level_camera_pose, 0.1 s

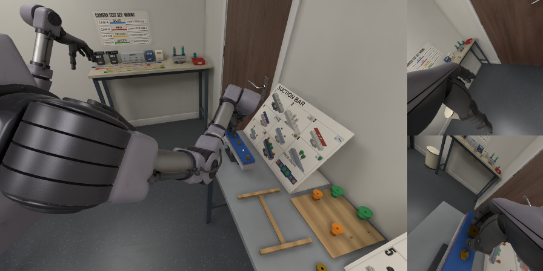R 133 519 714, 2 100 -1, -21 1 98, 33, tips 15 22 125, 23 70 125, 5 71 125, -11 40 66, -27 37 59. L -555 277 895, 0 100 0, -35 0 -94, 96, tips 15 12 123, 26 -105 124, 5 -106 125, -16 -106 122, -40 -102 103. Base. Camera 623, 0 62 79, 100 -1 0
R533630429502600499479501598033t500500500i500500500m500500500r500500500l500500500 L361569474500600500465500406096t500500500i500500500m500500500r500500500l500500500 B500500500

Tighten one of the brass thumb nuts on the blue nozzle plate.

R533629429500600500441500581023t500506500i499494500m500495500
